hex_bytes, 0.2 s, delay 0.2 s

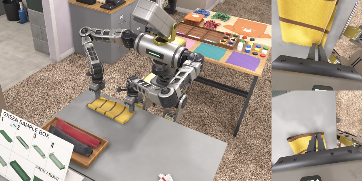R -190 1107 1418, 0 100 0, 48 0 87, 7. L 31 1105 1295, 1 100 0, 49 0 87, 11. Base. Camera 1952, 3 59 80, 100 -5 0

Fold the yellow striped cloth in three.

80280E7FC7E18117FEDC780681B80C800800800DCE800800800
